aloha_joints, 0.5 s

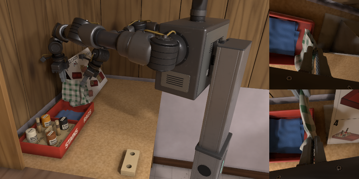R joints 88 -8 -99 70 -61 -26 131, 627 114 182, 50 21 -84, 52 -85 10, 4. L joints 96 4 -124 35 -63 36 -27, 717 173 200, 7 -18 -98, 40 -90 20, 9. Torso joints 860. Base. Camera -251 913 683, 50 -76 -42, -83 -56 3
[1.675, 0.073, -2.157, 0.612, -1.103, 0.635, -0.463, 0.08, 1.531, -0.146, -1.729, 1.221, -1.064, -0.454, 2.286, 0.04, 0.860, 0.000, 0.000, 0.000]

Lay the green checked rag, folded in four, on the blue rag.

[1.614, 0.069, -2.162, 0.584, -1.054, 0.609, -0.461, 0.04, 1.469, -0.149, -1.764, 1.185, -1.003, -0.483, 2.241, 0.00, 0.860, 0.000, 0.000, 0.000]
